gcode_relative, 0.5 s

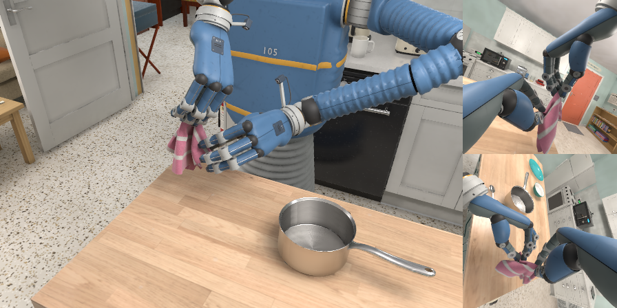R 672 -11 255, 20 -46 -86, 71 68 -20, 0, tips 28 70 197, 37 94 199, 7 85 200, -22 84 194. L 653 31 159, 37 -83 -41, -91 -25 -33, 14, tips 25 -75 193, 38 -95 202, 7 -134 200, -22 -135 193. Camera 1427 462 737, -74 -36 -57, -43 90 1

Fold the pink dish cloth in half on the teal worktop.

T1 G91 G1 X-0.5 Y0.4 Z1.3 A0.3 B0.2 C0.0 S0.0
T2 G91 G1 X0.5 Y-1.2 Z-0.1 A-0.7 B-0.5 C0.0 S0.0
